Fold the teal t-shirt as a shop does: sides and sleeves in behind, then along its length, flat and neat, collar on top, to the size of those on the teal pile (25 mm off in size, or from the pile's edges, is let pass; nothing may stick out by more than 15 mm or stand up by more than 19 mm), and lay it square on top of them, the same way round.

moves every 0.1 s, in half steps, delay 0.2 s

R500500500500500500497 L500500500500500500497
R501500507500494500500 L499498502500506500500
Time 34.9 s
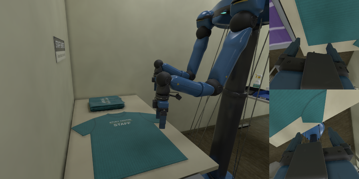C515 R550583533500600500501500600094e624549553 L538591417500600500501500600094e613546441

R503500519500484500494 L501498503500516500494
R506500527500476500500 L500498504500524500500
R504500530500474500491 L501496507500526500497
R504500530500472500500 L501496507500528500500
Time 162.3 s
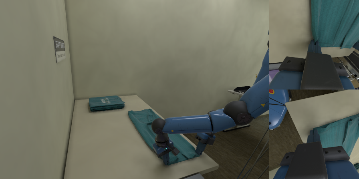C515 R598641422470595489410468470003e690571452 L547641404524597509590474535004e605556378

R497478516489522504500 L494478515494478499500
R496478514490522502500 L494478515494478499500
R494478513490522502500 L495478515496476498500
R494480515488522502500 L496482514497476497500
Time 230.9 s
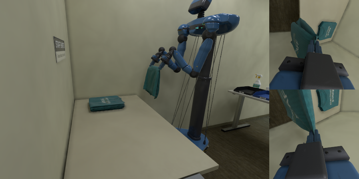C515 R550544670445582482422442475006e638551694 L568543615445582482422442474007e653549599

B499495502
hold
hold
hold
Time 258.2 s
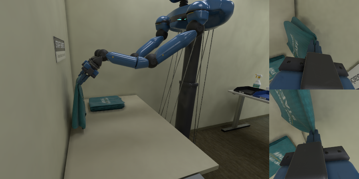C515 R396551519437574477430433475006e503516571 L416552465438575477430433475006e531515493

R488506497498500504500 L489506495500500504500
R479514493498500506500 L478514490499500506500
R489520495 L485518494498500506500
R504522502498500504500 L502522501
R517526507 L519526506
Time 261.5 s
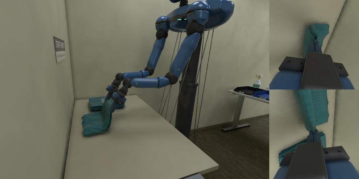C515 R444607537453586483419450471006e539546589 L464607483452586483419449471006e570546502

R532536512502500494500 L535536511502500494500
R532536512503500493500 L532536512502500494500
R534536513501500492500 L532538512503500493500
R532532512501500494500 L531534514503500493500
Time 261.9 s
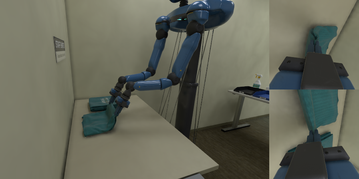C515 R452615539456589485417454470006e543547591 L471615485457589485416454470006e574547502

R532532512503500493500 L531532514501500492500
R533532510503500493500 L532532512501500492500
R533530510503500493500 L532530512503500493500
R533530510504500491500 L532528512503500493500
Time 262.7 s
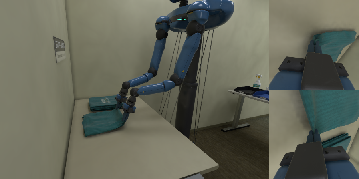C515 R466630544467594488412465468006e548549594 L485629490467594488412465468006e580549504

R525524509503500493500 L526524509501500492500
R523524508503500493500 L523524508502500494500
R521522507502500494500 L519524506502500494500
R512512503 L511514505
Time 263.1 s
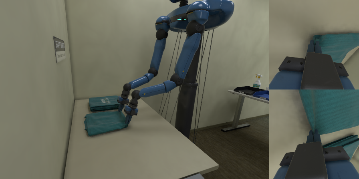C515 R472636546472595490410470468006e549549595 L491635493472595490410470468006e581549504

R506504502
hold
L502502501
hold
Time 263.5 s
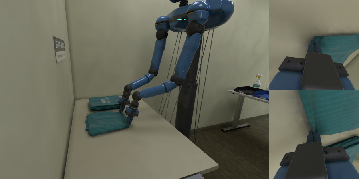C515 R474638547473596491410471468006e549549595 L493638493473596490410472468006e582549504

hold
R500502500501500498515 L502502501501500498505
R502500501501500498504 L503500499501500498504
R504496502501500498516 L504498500501500498516
R506496502 L506498502
R506498502500500500522 L507496503500500500522
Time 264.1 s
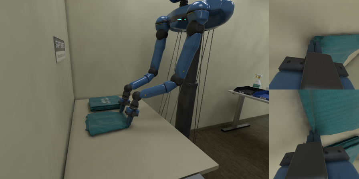C515 R474638547474596491410472468006e549549595 L493638493474596491410472468006e582549504

R507498503 L510496502
R509496504500500500520 L512496503500500500515
R511496505 L511496505
R511496505500500500504 L513496506500500500504
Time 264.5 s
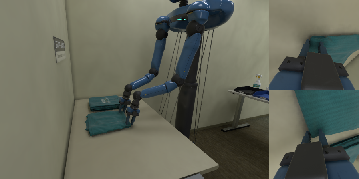C515 R475637548474596491409472468034e551550596 L495637494474596491410472468034e584550504

R509492504 L512494503
R510486502 L510488502
R508472501 L507470503
R504458502 L504456502
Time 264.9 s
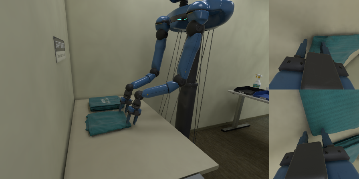C515 R478636549474596491409473468047e553550598 L498636495474596491410472468048e587550505

R495448496 L494446498
R490448493500500500503 L491448496500500500503
R493466497 L492468499
hold
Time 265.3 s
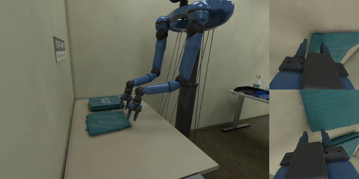C515 R478628549474596491410472468047e556551600 L498627495474596491410472468048e591551505

R500500500500500500495 L498500499500500500495
hold
hold
R500500500500500500505 L502498501500500500506
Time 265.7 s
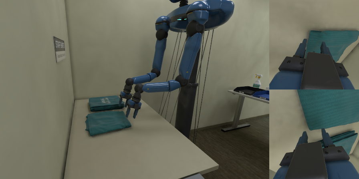C515 R477623548474596491410472468050e556551600 L497623495474596491410472468051e591551505

hold
L500500500
hold
hold
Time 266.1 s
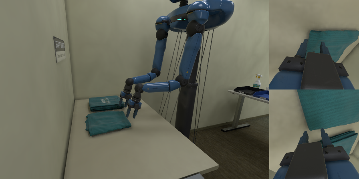C515 R477623548474596491410472468045e556551600 L497623495474596491410472468046e591551505

hold
R491496500498510499500 L492496494496510498500
R482492501494520498500 L485494489494520498500
R477492499493524497500 L482494486494524498500
R473492497493526497500 L480492485493526497500
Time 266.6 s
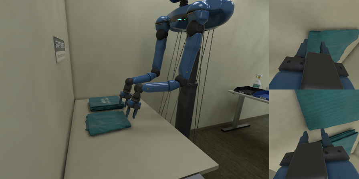C515 R476623548474596491408472473045e556551599 L496623494474596491408472473046e590551505

R473492497493528497500 L479492484493528497500
R475492498493528497500 L477492483493528497500
R472492499493530497500 L477490483493530497500
R472492499493532497500 L476492485493532497500
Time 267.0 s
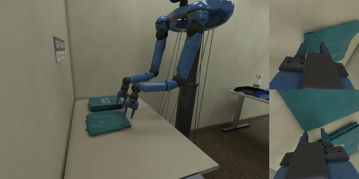C515 R470621548474596491404474494045e551550597 L491621490474596491404474494046e585550504

R470490498492532499500 L475492483493532497500
R468490497493532497500 L475492483491532496500
R467490496491532496500 L477490483490532498500
R468490497491534496500 L475490483490534498503
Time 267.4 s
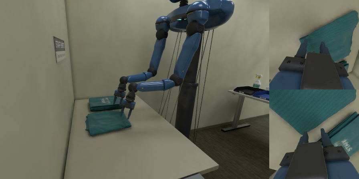C515 R464619547474596491405476519045e546549595 L486619486474596492405476519046e579549502

R470488498493534497500 L475490483491534496500
R468488497493534497500 L473488482491534496500
R468490499491534496500 L476490481491534496500
R468490499490534498500 L474492480493532497496
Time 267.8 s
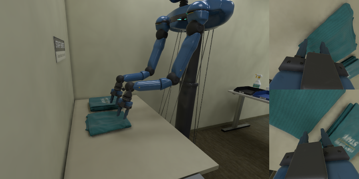C515 R457617547475596492413481545045e540547592 L480617483475596491413481545049e573547501

R468492497492532499500 L473492482493532497500
R470492498493532497503 L475492483491532496500
R470490498491532496500 L478490482491532496500
R472492499491532496500 L478490482492532499500
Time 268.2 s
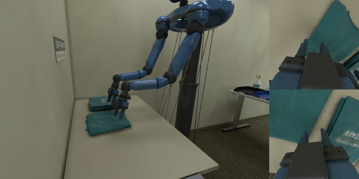C515 R449615546475596491427487567045e534544589 L474616478475597492427487567045e566544498

R474492500493530497500 L479492484492530499500
R473490497492528499496 L479492484493528497500
R475492498493528497500 L480492485493528497500
R475492498493526497500 L480490485493526497500
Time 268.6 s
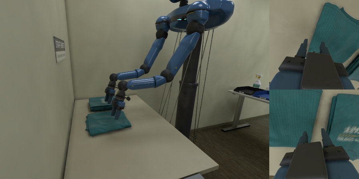C515 R443614546475597491445494583048e528541587 L469614474475596491445493583045e561541496

R477492499494524498500 L480492485494524498500
R481494498494522498500 L483494488494522498500
R487494499 L490496493496512498500
R497498501500504500500
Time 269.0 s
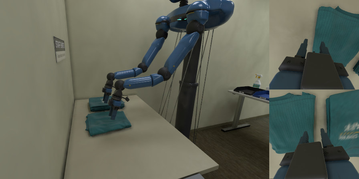C515 R437612545476597491463499593044e522538585 L464612471476597492463499593045e555537494

hold
hold
hold
hold
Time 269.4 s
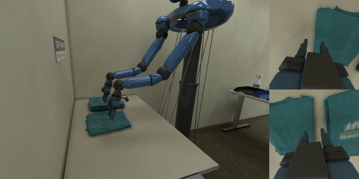C515 R437612545476597491466500594044e521537585 L464612470476597491466500594045e553536494

hold
R500498500e504512502 Le504512502
Re506520502 L500498500e506520501
Re504522502 Le506522501
R500498500e504520502 Le506522502
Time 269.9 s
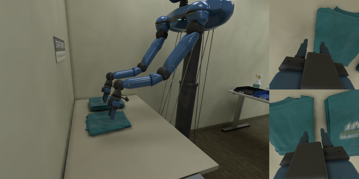C515 R436612545476597491466500594044e521537585 L463612470476597491466500594045e553537494

Re504524502 L502500501500502500500e506524502
Re506528502 Le506528502
Re504530502 L500498500500500500500e504530502
Re504532502 Le504532502
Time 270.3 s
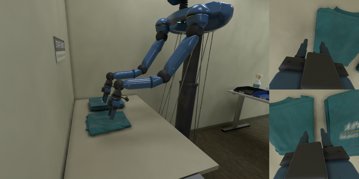C515 R436612545476597491466500594044e522543585 L464612470476597491466500594045e555542494

Re504534502 Le502534501
R500498500e502536501 Le502536501
Re502538501 Le500538500
Re500540500 Le500540500
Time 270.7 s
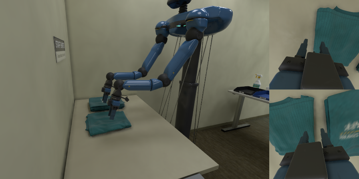C515 R437612545476597491466500594044e523550586 L464612470476597491466500594045e556550494

Re500540500 Le498540499
Re498540499 Le498538499
Re496538498 Le496538498
Re496538498 Le496538500
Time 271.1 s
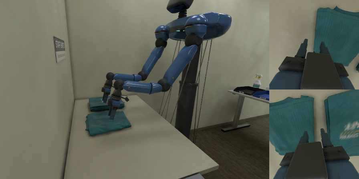C515 R437612545476597491466500594044e523559586 L464612470476597491466500594045e556559494

Re496538498 Le494538499
Re494538498 Le494536499
Re494536498 Le492536499
Re493536497 Le492536499
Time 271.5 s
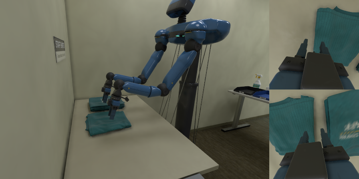C515 R436611545476597491466500594044e522567585 L464612470476597491466500594045e555567494

Re493536497 Le492536499
Re491534496 Le490534498
Re491534496 Le490532498
Re491532496 Le490532498
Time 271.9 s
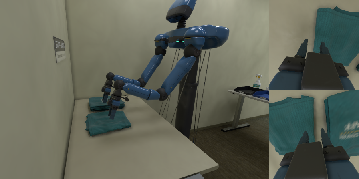C515 R437612545476597491466500594044e520576584 L464612470476597491466500594045e553575494

Re491532496 Le490532498
R500500500e489532495 Le488532497
Re489532495 Le486532496
Re489532495 Le486530496
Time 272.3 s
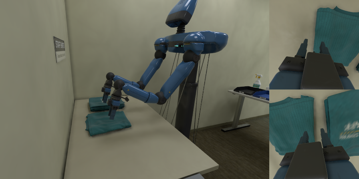C515 R436612545476597491466500594044e518583583 L464612470476597491466500594045e551583493

Re489528495 L500500500e488528497
Re491522496 Le490522498
Re493518497 Le492518499
Re494516498 Le494514499
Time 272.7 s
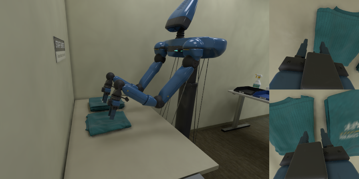C515 R436612545476597491466500594044e515590582 L463612470475597491466500594045e548590492

Re494512498 Le494512499
R500502500 L500502500
Re498510499 Le496508498
hold
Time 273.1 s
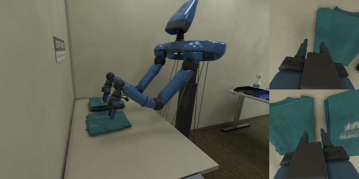C515 R436612545476597491466500594044e514593581 L464612470476597491466500594045e546593492

hold
hold
hold
R493504497498500499503 L494506499502500501503
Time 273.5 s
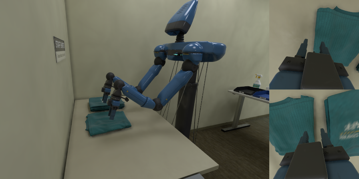C515 R436612545476597491466500594044e513594581 L463612470476597491466500594045e546594492

R485510495497500497500 L485510495503500499500
R476514494497500497500 L478514490504500500500
R473516493497500497494 L474516489504500500496
R472518490497498497500 L472518490505500498500
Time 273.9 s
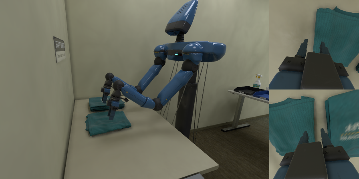C515 R435613545477597490466501594048e512593581 L462613470476597492466499594045e545593491

R468518488495498496492 L469518491505500498492
R466518487495500496500 L465516489506500501500
R464520489495500496500 L464518489506500501500
R463522490495500496500 L464520489507500499500
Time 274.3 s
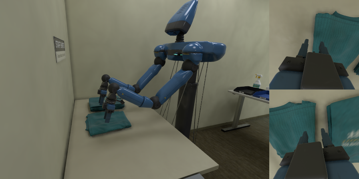C515 R428617543480597488466505594047e508589580 L455617468477597496466496594040e541589489

R463522490495500496500 L464520489507500499500
R465520489495500496500 L465520489504500500503
R469518491497500497497 L470520489504500500497
R471516492497500497500 L472516490506500501500
